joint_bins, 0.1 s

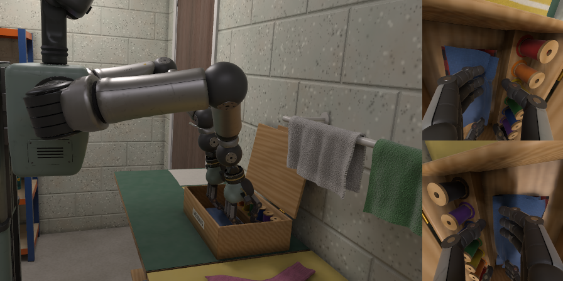R joints 105 21 -123 99 -55 -9 -12, 601 -93 63, 33 3 -94, -94 2 -33, 24, tips 0 -21 145, 23 20 147, 0 20 147, -23 20 147. L joints 107 15 -125 98 -53 -7 -7, 597 63 64, 33 -3 -94, 94 2 33, 32, tips 0 26 145, 23 -24 146, 0 -24 146, -23 -24 146. Torso joints 724. Base. Camera 123 -1052 527, 33 92 -20, 94 -33 6

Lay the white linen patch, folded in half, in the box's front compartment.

130 129 129 129 126 131 128 48 128 128 128 128 128 128 128 128 128 128 128 128 130 129 130 128 126 132 128 65 128 128 128 128 128 128 128 128 128 128 128 128 128 128 128 128
